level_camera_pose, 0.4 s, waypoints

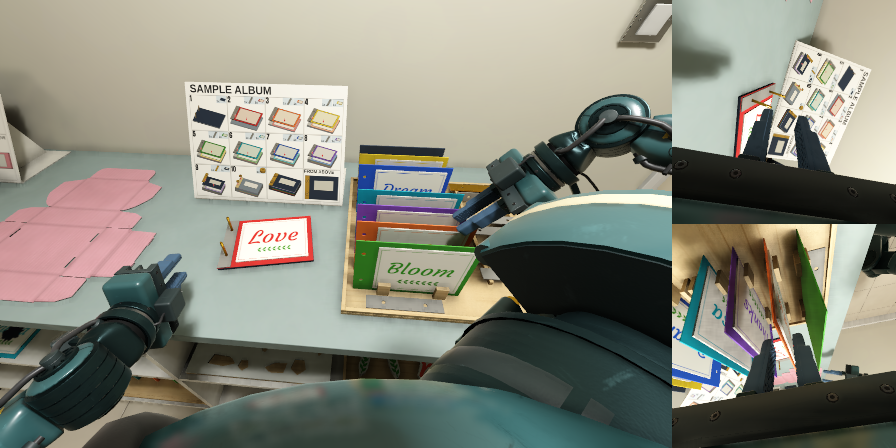R 217 315 332, -57 82 7, -8 2 -100, 21. L -274 376 278, -10 34 93, -3 -94 34, 26. Base. Head -36 44. Camera 485, 0 70 72, 100 0 0
R554579333443582507492502400021 L432594320490534593497406534026 B500500500 E500500

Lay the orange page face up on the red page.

R554586333443582506492502400031 L431594319
